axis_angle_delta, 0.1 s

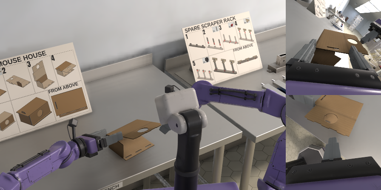R 484 -21 933, 21 55 -81, 93 -37 0, 0. L 528 165 892, 54 -84 -8, -76 -52 38, 89. Base. Camera -858 234 1916, 84 -11 -53, -13 -99 0

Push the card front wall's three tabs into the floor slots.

right position: 0.8 0.7 -0.8; rotation: 0.43 -0.35 -0.83 1.8
left position: -0.2 -0.1 -0.6; rotation: 0.56 -0.83 0.00 6.8; gripper: 8.1
base: 0.0 0.0 0.0
